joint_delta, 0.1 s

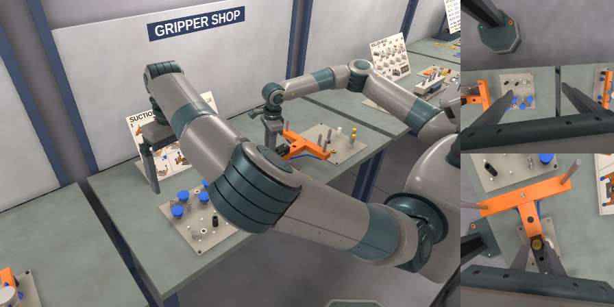R joints 103 16 -102 84 -77 83 6, 652 -30 137, 0 0 -100, 87 -50 0, 35. L joints -23 132 31 88 128 -92 18, 544 472 376, 0 0 -100, 0 100 0, 128. Torso joints 681. Base. Camera 9 785 887, 59 -55 -59, -69 -73 -2

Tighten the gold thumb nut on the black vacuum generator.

R487501519497487515167500 L499499499502499502501500 T502 B500500500
